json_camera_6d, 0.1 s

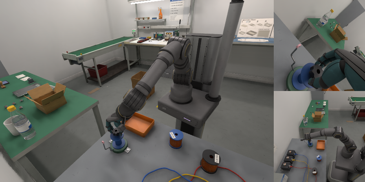R -90 176 588, 8 86 51, -86 -20 47, 32, tips 12 16 105, 20 61 105, 6 61 105. Base. Camera 539, -8 -86 -51
{"arm": {"position": [-0.090, 0.176, 0.588], "rotation": [-0.503, 0.474, -0.723, -0.861, -0.197, 0.470], "gripper": 0.032, "thumb": [0.012, 0.016, 0.105], "index": [0.020, 0.061, 0.105], "middle": [0.006, 0.061, 0.105]}, "base": [0.000, 0.000, 0.000]}

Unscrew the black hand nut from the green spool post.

{"arm": {"position": [-0.091, 0.177, 0.587], "rotation": [-0.221, 0.512, -0.830, -0.972, -0.045, 0.231], "gripper": 0.022, "thumb": [0.014, 0.029, 0.102], "index": [0.019, 0.058, 0.104], "middle": [0.005, 0.058, 0.103]}, "base": [0.000, 0.000, 0.000]}
